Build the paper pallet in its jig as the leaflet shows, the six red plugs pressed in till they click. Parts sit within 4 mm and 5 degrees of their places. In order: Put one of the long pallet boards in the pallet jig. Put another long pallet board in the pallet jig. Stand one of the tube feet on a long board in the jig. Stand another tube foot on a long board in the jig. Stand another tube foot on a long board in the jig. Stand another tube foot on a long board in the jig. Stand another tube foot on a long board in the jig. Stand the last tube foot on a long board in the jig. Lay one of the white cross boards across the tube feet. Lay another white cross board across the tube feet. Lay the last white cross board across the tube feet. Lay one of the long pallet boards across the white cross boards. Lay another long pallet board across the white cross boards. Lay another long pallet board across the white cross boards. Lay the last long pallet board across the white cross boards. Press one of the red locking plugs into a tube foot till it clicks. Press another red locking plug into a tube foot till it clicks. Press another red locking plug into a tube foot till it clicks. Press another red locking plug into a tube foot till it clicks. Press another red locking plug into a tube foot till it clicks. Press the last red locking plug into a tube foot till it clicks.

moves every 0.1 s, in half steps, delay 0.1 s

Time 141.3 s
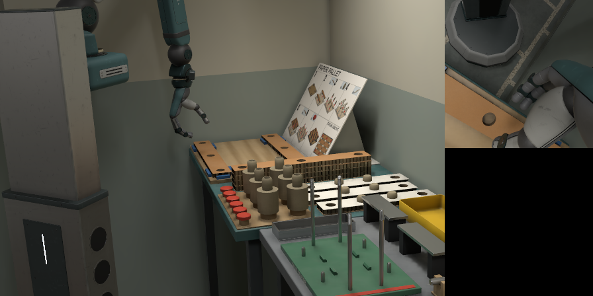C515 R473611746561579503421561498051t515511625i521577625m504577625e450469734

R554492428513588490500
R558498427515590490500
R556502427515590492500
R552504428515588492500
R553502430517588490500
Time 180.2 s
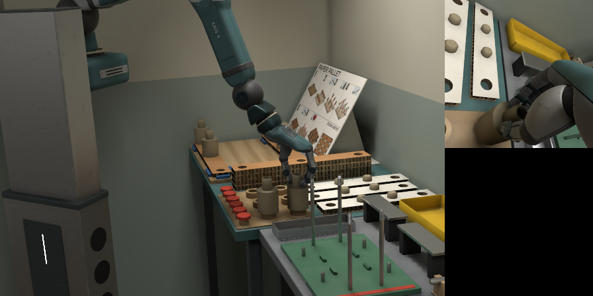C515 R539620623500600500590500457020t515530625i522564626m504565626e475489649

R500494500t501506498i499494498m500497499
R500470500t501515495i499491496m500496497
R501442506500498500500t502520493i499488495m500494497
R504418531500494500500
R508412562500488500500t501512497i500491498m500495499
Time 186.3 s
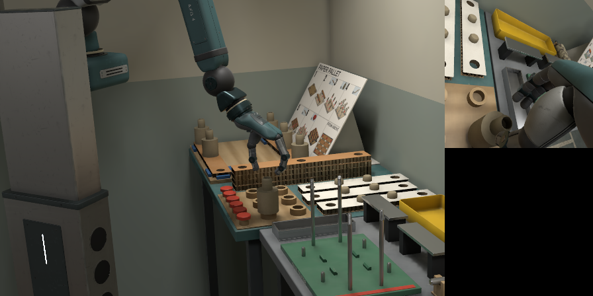C515 R521611620500600500587500450047t515515624i521578626m504578625e467476647

hold
R500518500
R498534500
R496542499
R496540499
R496526499
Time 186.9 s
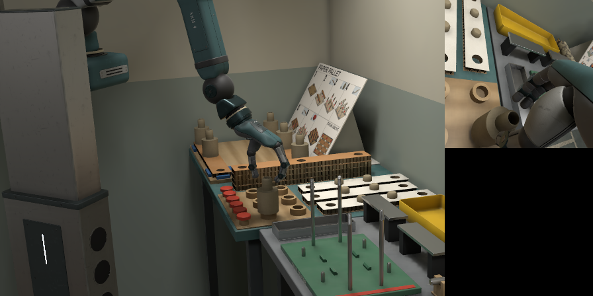C515 R520617620500600500587500450047t515515624i521578626m504578625e469480645

hold
hold
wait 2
R502500500t500506500i500494500m500494500
R502502500t500512500i500488500m500488500
Rt500512500i500487500m500488500
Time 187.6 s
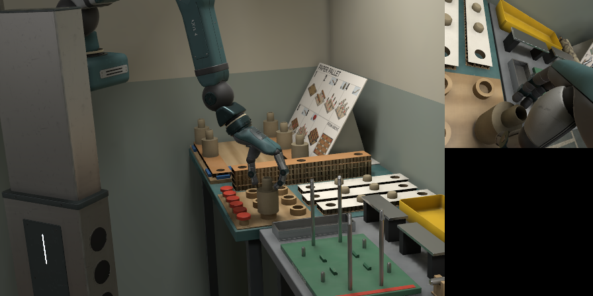C515 R520620620500600500587500450042t515518624i521574626m504575625e470484645

Rt500511500i500487500m500488500
Rt500509500i500494500m500495500
Rt500503500i500495500m500495500
R500496500t501504498i500495498m501499499
R500472500t501510497i500491497m501496498
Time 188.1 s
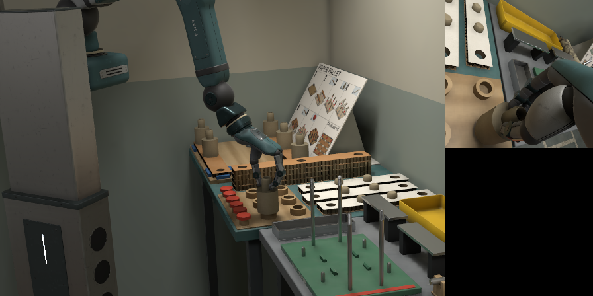C515 R520620620500600500587500450020t515528625i521562626m504563626e470483645

R499442504t502518494i500488495m501495497
R493418525500496500500i499490496
R483410554500492500500t502519494i499488496m500494498
R470438593500484500500t502519494m500493498
R458474622500480502500i499487496
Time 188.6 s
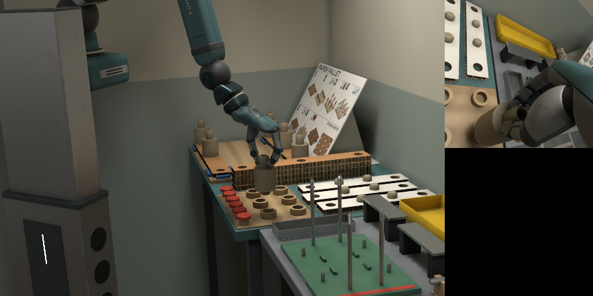C515 R518603627501600500589499454017t515530624i521561625m504563625e463467653

R454498635502476502500
R456504639502472500500
R452502641500470500500
R448498640500468500500
R450500641502466502500
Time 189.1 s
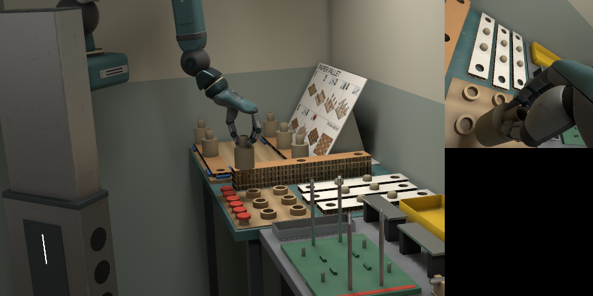C515 R505602661500600499597499476017t515530624i521560626m504562625e465462669

R453506643502464502500
R457506646502460500500
R459506644502458500500
R460520626502462500500
R465536602502470500500
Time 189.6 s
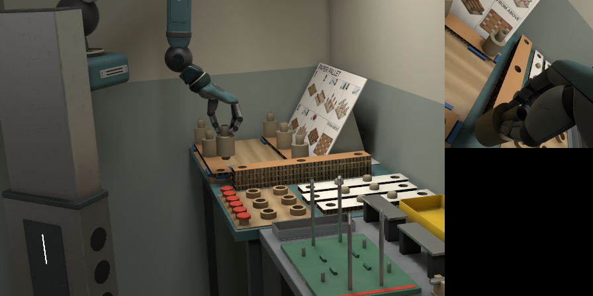C515 R494603695500600499600500510017t515530624i521560626m504562625e467463691

R478548562502482500500
R492546529
R499530510
hold
hold
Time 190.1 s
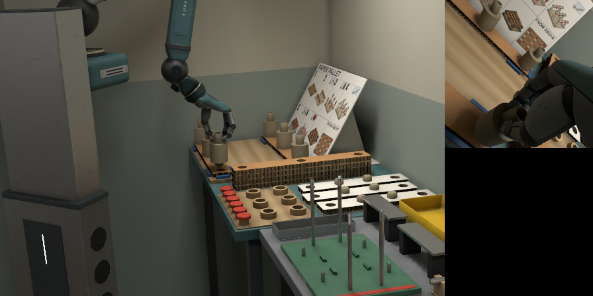C515 R491612705500600500598500521017t515530624i521560626m504562625e473472698

hold
R502506502
R506514503
R506520503
R502522500
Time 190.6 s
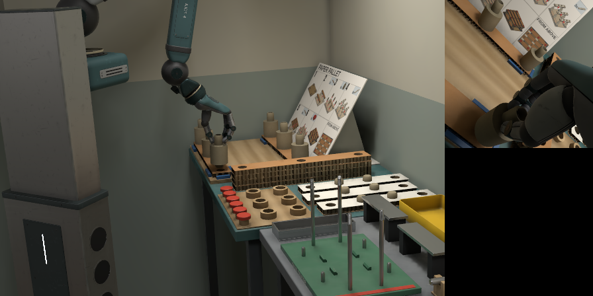C515 R491614706500600500598500521017t515530624i521560626m504562625e474474699

R500522498
R500520498
R500512500
hold
hold
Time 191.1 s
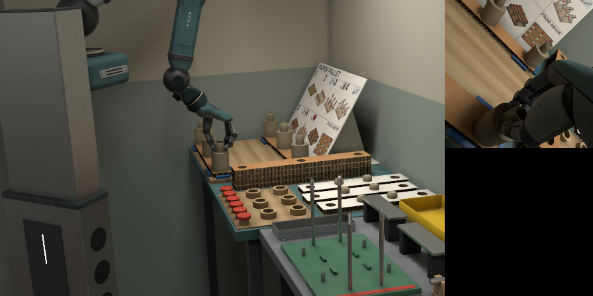C515 R491619706500600500598500521017t515530624i521560626m504562625e477479699

hold
R500500500t502510498i500494498m500496499
Rt500499500i500499500m500499500
Rt500498500i500502500m500502500
R500494502t500496500i500504500m500505500
R500470500t500491500i500514500m500512500
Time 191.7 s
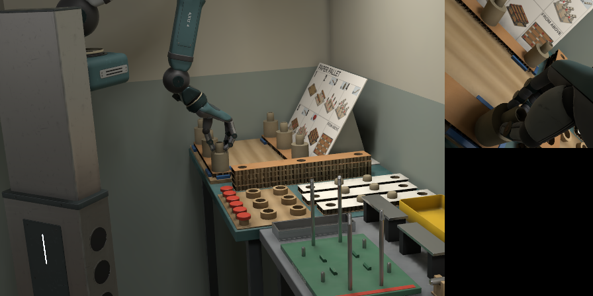C515 R491618706500600500598500521021t515527624i521562626m504563626e476478699

R501448492500502500500t500486500i500517500m500515500
R506444452500514500500t500491500i500512500m500511500
R510456409500528500500t500496500m500505500
R510474374500540502500
R504490359500544502500
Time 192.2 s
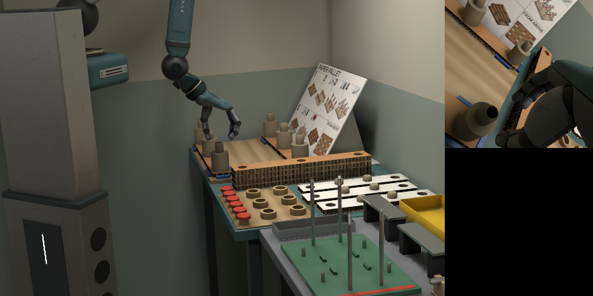C515 R493607694500600500600500507048t515515624i522578626m504578626e470466686

R495496354498544500500
R489496353498544500500
R493494354498544500500
R501496355500542500500
R501498351498540500500
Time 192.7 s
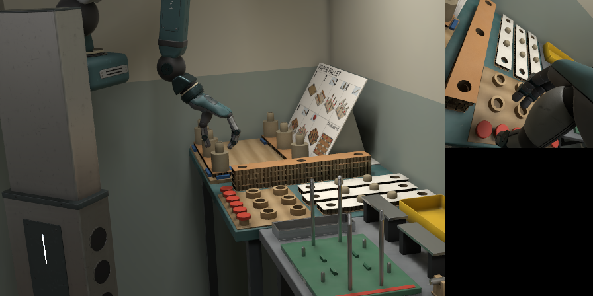C515 R492606659500600501595500468047t515516624i522578626m504578626e465465661

R497500350498538500500
R495500354498534500500
R496498362498530502500
R498500389498522502500
R498502419498516500500
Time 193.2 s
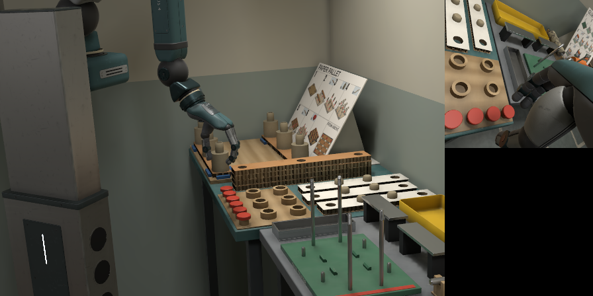C515 R493605624500600500581500441047t515516624i522578626m504578626e457466644

R498502453
hold
hold
R498500500500500500500
R500500500
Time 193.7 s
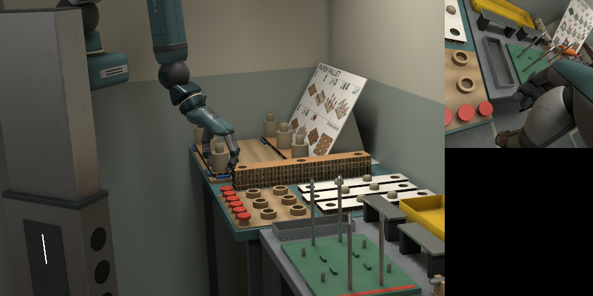C515 R492606616500600500578500437047t515516624i522578626m504578626e455466641

B500500506
B500500517
B500500531
R500500502 B500500543
B500500554
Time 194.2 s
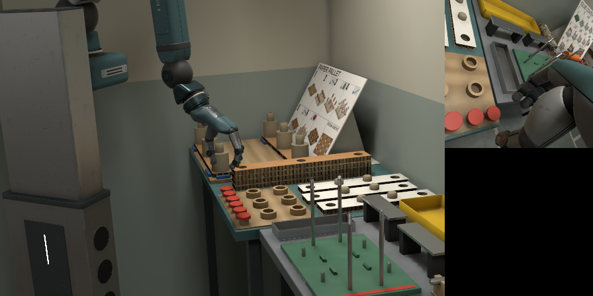C515 R496606624500600500582500443047t515516624i522578626m504578626e457466646

B500500563
R501500502 B500500570
B500500576
B500500580
B500500581
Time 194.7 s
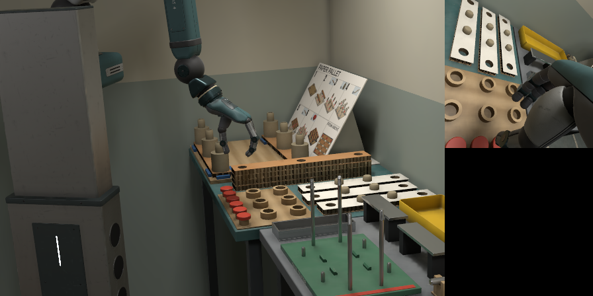C515 R505606651500600500594500466047t515516624i522578626m504578626e462466662

B500500579
B500500576
B500500571
B500500564
B500500555
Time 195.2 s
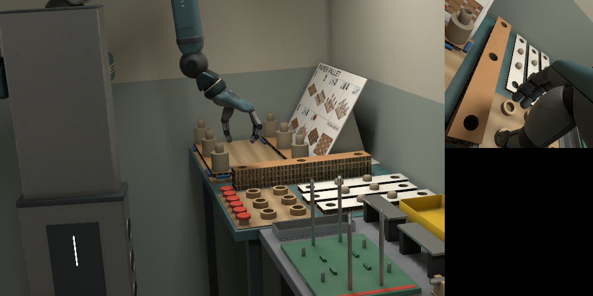C515 R506606681500600500600500492047t515516624i522578626m504578626e462466680

R500500500 B500500544
B500500532
R500500497 B500500519
B499500507
B491500501
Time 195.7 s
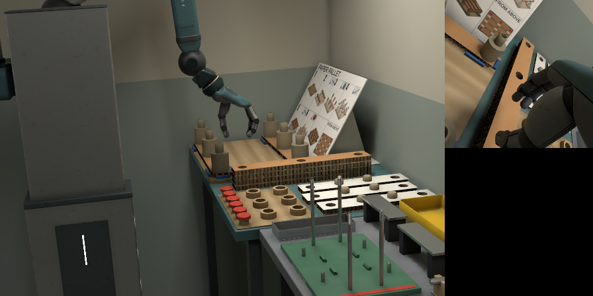C515 R505606691500600500600500503047t515516624i522578626m504578626e460466687

B477500499
B462500499
B451500499
B443500499
B438500500
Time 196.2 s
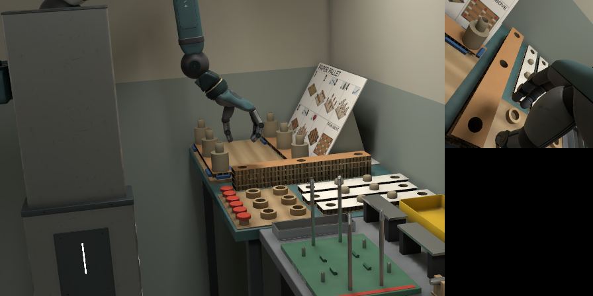C515 R508606672500600500600500502047t515516624i522578626m504578626e464466667

B437500500
B440500500
B447500499
B458500500
B472500500
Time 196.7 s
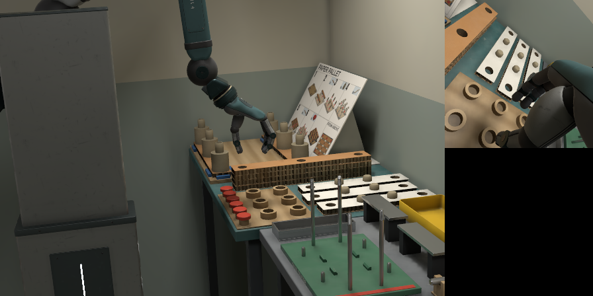C515 R513606645500600500600500502047t515516624i522578626m504578626e468466643

B486500500
hold
hold
hold
hold
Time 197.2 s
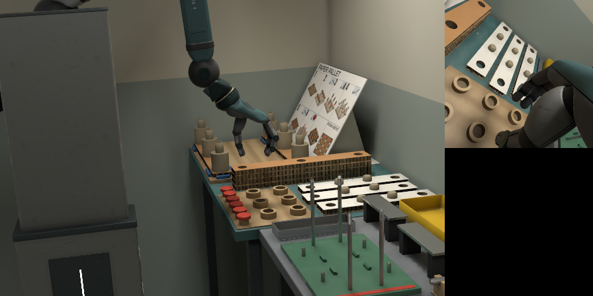C515 R514606640500600500600500502047t515516624i522578626m504578626e469466635

R527502497
R555506495500502500500
R591510490500504500500
R615514484500504500500
R630512482500504500500
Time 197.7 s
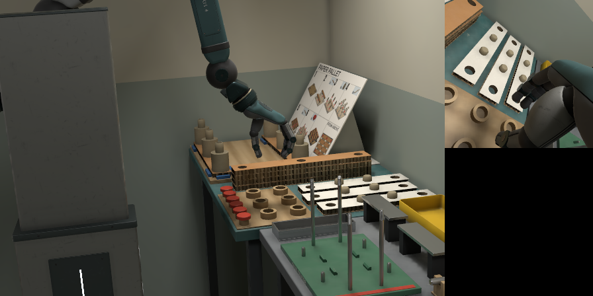C515 R528607638500600500600500501047t515516624i522578626m504578626e472470634

R632510482
R632510482500502497500
R632514482500502497500
R631526483500502497500
R623542483500502497500
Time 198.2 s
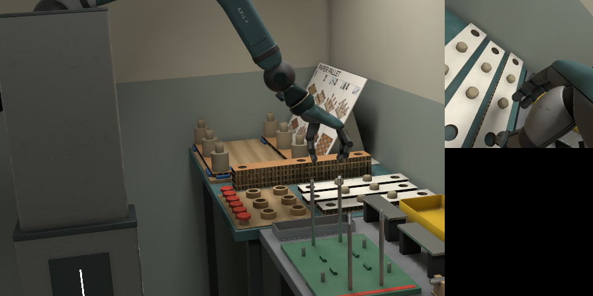C515 R562611634499600500600501498047t515516624i522578626m504578626e480485632

R590564486
R554578491500502497500
R523570495
R509550498
R501526499
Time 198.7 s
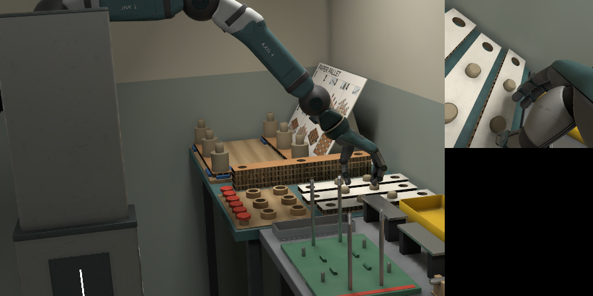C515 R579628632500600500600500497047t515516624i522578626m504578626e487514631

hold
hold
R500500500500500500500
hold
hold
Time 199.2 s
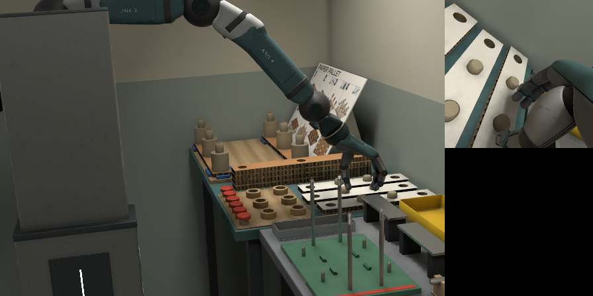C515 R579629632500600500600500497047t515516624i522578626m504578626e487515631

R500514500
R501526499
R501534499
R501530499
R499520501
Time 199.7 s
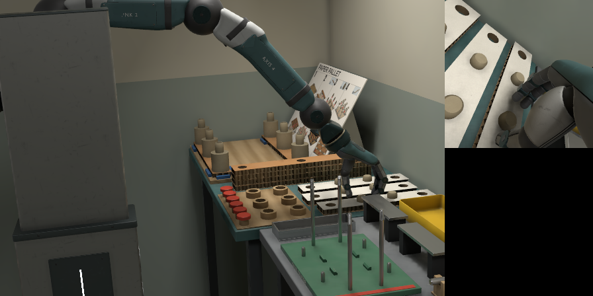C515 R579635631500600500600500497047t515516624i522578626m504578626e487521631

hold
R500500500
hold
Rt500508500i500493500m500493500
Rt500514500i500487500m500487500
R497502500t500513500i500487500m500487500
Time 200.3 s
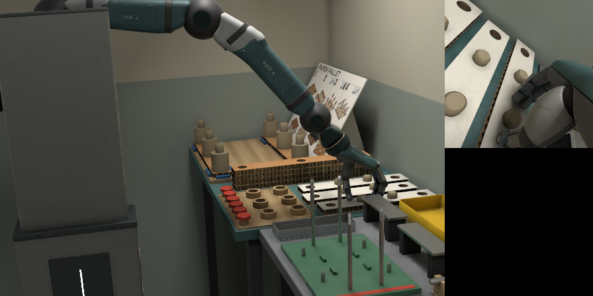C515 R579636631500600500600500497035t515522625i522572626m504572626e487522631

Rt500512500i500488500m500487500
Rt500501500m500494500
Rt500502499i499496499m500499499
Rt501510496i499494497m500498497
R497498500t502518494i499491496m500496497
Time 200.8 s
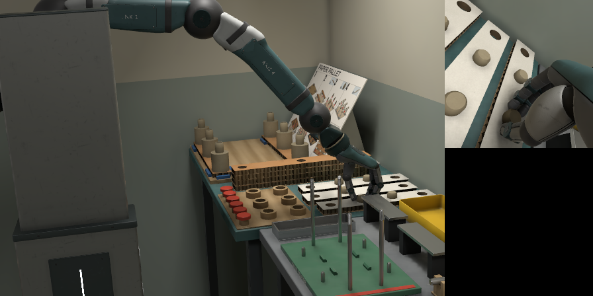C515 R579636632500600500600500497019t515528624i521562626m504563625e487522631

R496476501t502520494i499489496m500495498
R493450501i499488496m501494498
R482420501t501515496i500490497
R467404500t501511497i500492498m501495499
R442406502t501513496i500490497m500495498
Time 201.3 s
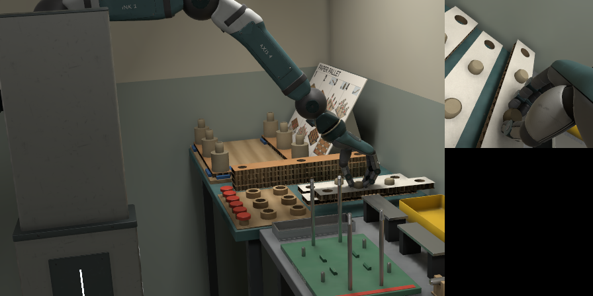C515 R575622632501600500600499497018t515530624i522562625m504563625e486505631

R418420502t501516495i499489496m500494498
R401436504t502518495i499488496
R395450504m500493498
R389462506
R388470508
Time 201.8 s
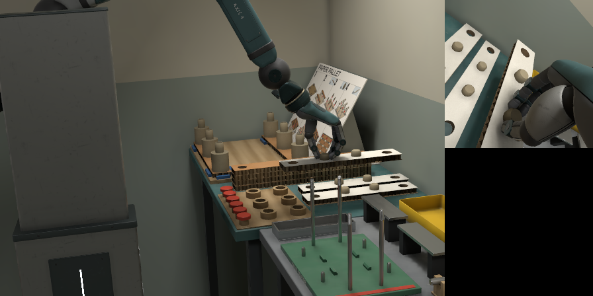C515 R551606633501600500600499497017t515531624i522562625m504563625e477478631

R386480506
R389490506
R409498504
R438500503
R467502503
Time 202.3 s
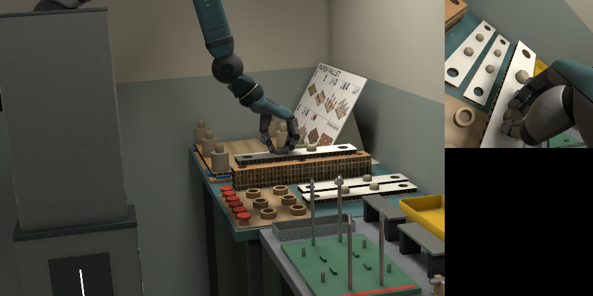C515 R526603634501600500600499497017t515531624i522562625m503563625e470467632

Rt500511497i499492498m501495498
hold
hold
Ri499492497 B503500500
B511500500
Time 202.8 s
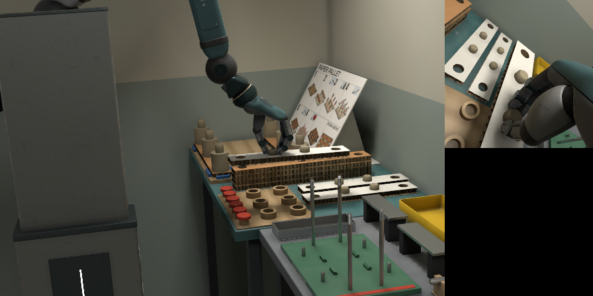C515 R525603634500600500600500497017t515530624i521562626m504563626e470467632

B522500500
B535500500
B546500500
B555500500
B561500501
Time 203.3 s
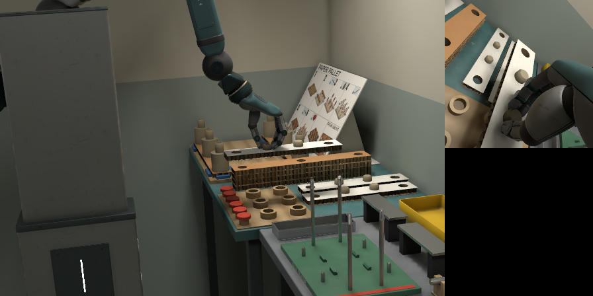C515 R522603650500600500600500497018t515530624i521562625m504563625e467467645

B566500501
B568500501
B568500500
B565500500
B560500500
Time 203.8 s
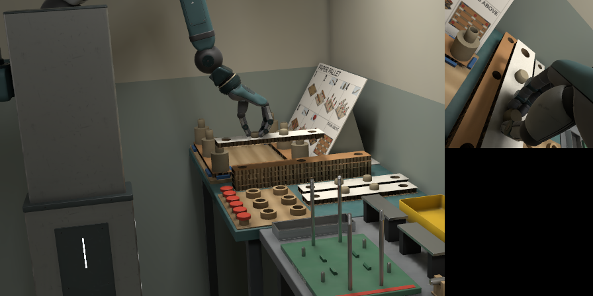C515 R515603688500600500600500497018t515530624i521562625m504563625e460467685

B553500501
B544500501
B534500500
B522500500
hold
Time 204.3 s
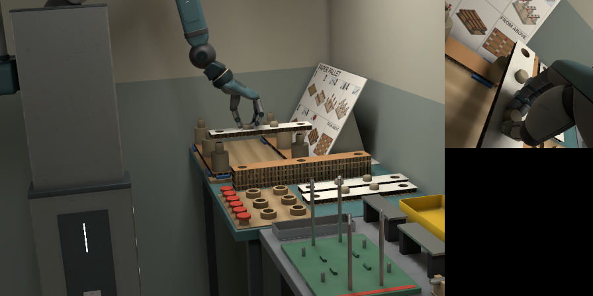C515 R511603709500600500600500497018t515530624i521562625m504563625e456467706

hold
hold
hold
hold
hold
